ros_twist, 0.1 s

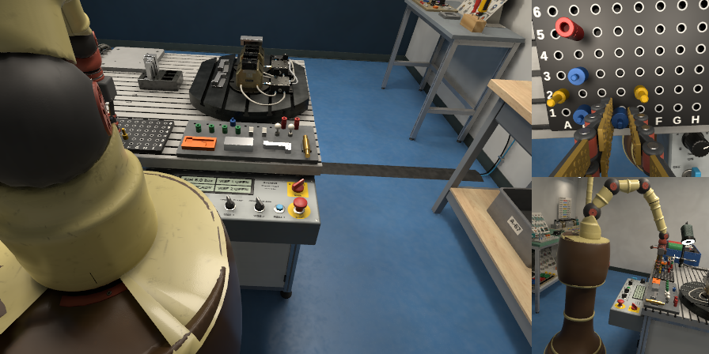R 611 127 947, 0 0 -100, -23 -97 0, 18. Base. Camera -250 -154 1505, 72 -18 -67, -21 -98 4

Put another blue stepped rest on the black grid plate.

twist: {linear: {x: 0.001, y: -0.005, z: 0.000}, angular: {x: 0.00, y: 0.00, z: 0.00}}
gripper: {position: 0.000}
cmd_vel: {linear: {x: 0.000, y: 0.000}, angular: {z: 0.00}}
